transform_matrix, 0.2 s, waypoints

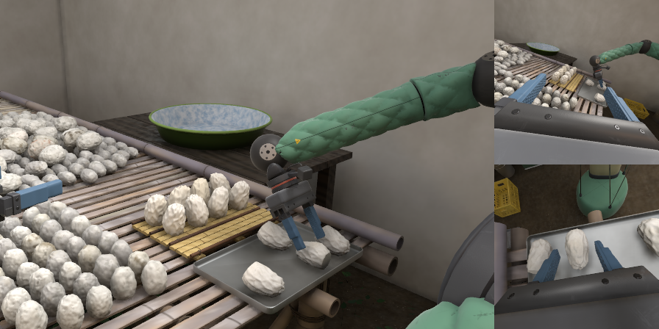R 733 -45 64, -56 -21 -80, -35 94 0, 67. L 670 518 304, 58 -81 -7, -81 -58 1, 110. Camera -47 557 561, 83 -46 -32, -48 -88 4
right matrix: -0.754 -0.348 -0.557 0.733 -0.280 0.938 -0.206 -0.045 0.594 0.000 -0.805 0.064; gripper: 0.067
left matrix: 0.052 -0.813 0.581 0.670 -0.049 -0.583 -0.811 0.518 0.997 0.013 -0.070 0.304; gripper: 0.110

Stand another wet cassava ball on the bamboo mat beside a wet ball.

right matrix: -0.756 -0.350 -0.553 0.725 -0.284 0.937 -0.204 -0.048 0.590 0.003 -0.808 0.041; gripper: 0.064
left matrix: 0.051 -0.812 0.581 0.670 -0.050 -0.583 -0.811 0.517 0.997 0.013 -0.070 0.304
